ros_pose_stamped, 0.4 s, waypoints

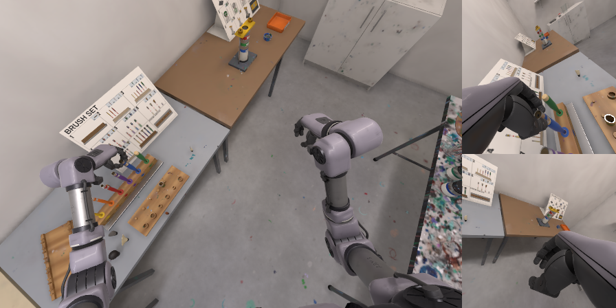R 440 -311 1120, 0 1 -100, 100 0 0, 24, tips 15 27 124, 22 66 125, 5 66 125, -11 40 66, -27 38 60. L 571 355 968, 3 -6 -100, -86 50 -5, 11, tips 15 -34 124, 22 -60 125, 5 -59 125, -12 -43 56, -28 -40 51. Base. Head -14 68. Camera 216 -13 1685, 37 -9 -93, -23 -97 0
right_pose: {position: {x: 0.4403, y: -0.3110, z: 1.1197}, orientation: {x: -0.707, y: -0.707, z: -0.002, w: 0.003}}
right_gripper: {position: 0.0235}
right_thumb: {thumb_x: 0.0151, thumb_y: 0.0273, thumb_z: 0.1240}
right_index: {index_x: 0.0222, index_y: 0.0658, index_z: 0.1250}
right_middle: {middle_x: 0.0050, middle_y: 0.0659, middle_z: 0.1251}
right_ring: {ring_x: -0.0113, ring_y: 0.0398, ring_z: 0.0655}
right_little: {little_x: -0.0271, little_y: 0.0379, little_z: 0.0596}
left_pose: {position: {x: 0.5706, y: 0.3554, z: 0.9679}, orientation: {x: 0.499, y: -0.866, z: 0.031, w: 0.002}}
left_gripper: {position: 0.0106}
left_thumb: {thumb_x: 0.0147, thumb_y: -0.0341, thumb_z: 0.1241}
left_index: {index_x: 0.0216, index_y: -0.0600, index_z: 0.1255}
left_middle: {middle_x: 0.0050, middle_y: -0.0594, middle_z: 0.1254}
left_ring: {ring_x: -0.0118, ring_y: -0.0430, ring_z: 0.0556}
left_little: {little_x: -0.0277, little_y: -0.0399, little_z: 0.0508}
base: {forward: 0.0000, left: 0.0000, turn_left: 0.000}
head: {pan: -0.236, tilt: 1.182}

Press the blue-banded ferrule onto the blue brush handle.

right_pose: {position: {x: 0.4403, y: -0.3109, z: 1.1197}, orientation: {x: -0.707, y: -0.707, z: -0.002, w: 0.003}}
right_gripper: {position: 0.0239}
right_thumb: {thumb_x: 0.0151, thumb_y: 0.0265, thumb_z: 0.1240}
right_index: {index_x: 0.0226, index_y: 0.0656, index_z: 0.1249}
right_middle: {middle_x: 0.0050, middle_y: 0.0664, middle_z: 0.1250}
right_ring: {ring_x: -0.0114, ring_y: 0.0397, ring_z: 0.0652}
right_little: {little_x: -0.0274, little_y: 0.0380, little_z: 0.0591}
left_pose: {position: {x: 0.5699, y: 0.3522, z: 0.9589}, orientation: {x: 0.499, y: -0.866, z: 0.031, w: 0.002}}
left_gripper: {position: 0.0000}
left_thumb: {thumb_x: 0.0168, thumb_y: -0.0528, thumb_z: 0.1175}
left_index: {index_x: 0.0207, index_y: -0.0498, index_z: 0.1214}
left_middle: {middle_x: 0.0050, middle_y: -0.0498, middle_z: 0.1212}
left_ring: {ring_x: -0.0117, ring_y: -0.0431, ring_z: 0.0556}
left_little: {little_x: -0.0275, little_y: -0.0400, little_z: 0.0507}
